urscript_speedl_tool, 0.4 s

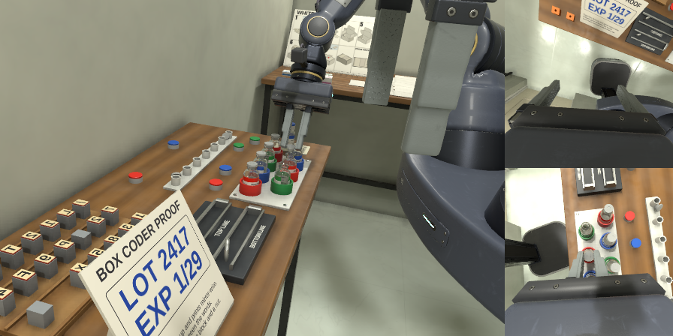R 101 273 800, -15 87 -46, -95 -1 30, 18. L 108 70 301, 0 100 0, 4 0 100, 110. Camera 353, 3 38 92, 100 -9 0

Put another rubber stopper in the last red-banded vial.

speedl(in_tool([0.001, -0.002, 0.003, 0.00, 0.00, 0.00]), a=5) # right
rq_move(219) # right
speedl(in_tool([0.000, 0.000, 0.000, 0.00, 0.00, 0.00]), a=5) # left
rq_move(0) # left
